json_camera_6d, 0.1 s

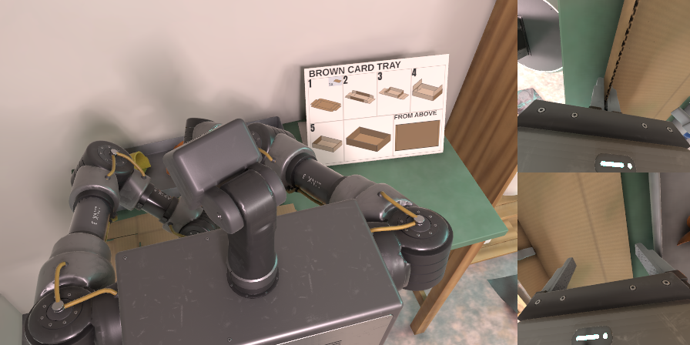R -154 94 1399, -7 83 56, -21 -56 80, 108. L -134 280 1278, 0 44 90, -22 -88 42, 2. Base. Camera 1203, -2 -61 -79
{"right": {"position": [-0.154, 0.094, 1.399], "rotation": [-0.976, 0.057, -0.210, -0.205, -0.559, 0.804], "gripper": 0.108}, "left": {"position": [-0.134, 0.280, 1.278], "rotation": [-0.975, 0.198, -0.101, -0.223, -0.878, 0.423], "gripper": 0.002}, "base": [0.000, 0.000, 0.000]}

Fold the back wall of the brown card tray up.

{"right": {"position": [-0.154, 0.094, 1.399], "rotation": [-0.976, 0.057, -0.210, -0.205, -0.559, 0.804], "gripper": 0.108}, "left": {"position": [-0.136, 0.274, 1.268], "rotation": [-0.969, 0.245, -0.039, -0.238, -0.876, 0.420], "gripper": 0.000}, "base": [0.000, 0.000, 0.000]}
